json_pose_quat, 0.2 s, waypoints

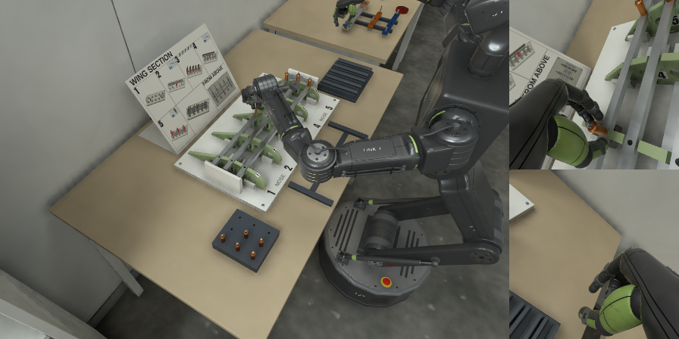R 474 -446 183, 0 1 -100, 100 -1 0, 11, tips 15 28 125, 15 65 126, 7 43 74, -10 40 66, -22 39 60. L 616 84 83, 6 -2 -100, -65 76 -6, 24, tips 14 -28 124, 23 -66 125, 6 -69 125, -10 -42 58, -22 -40 53. Base. Camera 239 909 884, 26 -56 -78, -90 -43 0
{"right": {"position": [0.474, -0.446, 0.183], "rotation": [0.003, -0.711, -0.703, -0.002], "gripper": 0.011, "thumb": [0.015, 0.028, 0.125], "index": [0.015, 0.065, 0.126], "middle": [0.007, 0.043, 0.074], "ring": [-0.010, 0.040, 0.066], "little": [-0.022, 0.039, 0.060]}, "left": {"position": [0.616, 0.084, 0.083], "rotation": [0.026, -0.345, 0.938, -0.023], "gripper": 0.024, "thumb": [0.014, -0.028, 0.124], "index": [0.023, -0.066, 0.125], "middle": [0.006, -0.069, 0.125], "ring": [-0.010, -0.042, 0.058], "little": [-0.022, -0.040, 0.053]}, "base": [0.000, 0.000, 0.000]}

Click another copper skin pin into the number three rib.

{"right": {"position": [0.475, -0.446, 0.183], "rotation": [0.003, -0.711, -0.703, -0.001], "middle": [0.006, 0.044, 0.074], "ring": [-0.010, 0.040, 0.065], "little": [-0.021, 0.039, 0.059]}, "left": {"position": [0.615, 0.083, 0.085], "gripper": 0.025, "thumb": [0.015, -0.026, 0.124], "index": [0.023, -0.068, 0.125], "middle": [0.006, -0.067, 0.125], "ring": [-0.010, -0.041, 0.061], "little": [-0.021, -0.039, 0.056]}}
